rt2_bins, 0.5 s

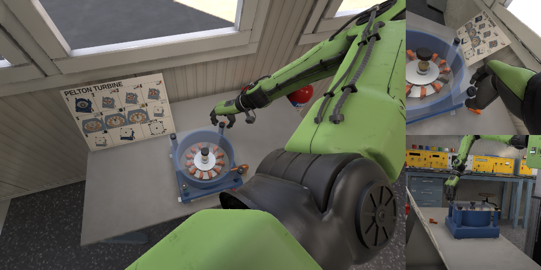R 401 -370 175, 0 -1 -100, 87 49 -1, 39, tips 15 20 124, 24 74 125, 6 74 125, -10 40 66. Base. Head -37 57. Camera 105 -43 766, 43 -33 -84, -61 -80 0

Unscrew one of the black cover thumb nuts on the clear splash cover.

0 128 128 127 130 132 57 150 128 128 128 128 128 128 128 128 128 128 128 128 128 128 128 128 128
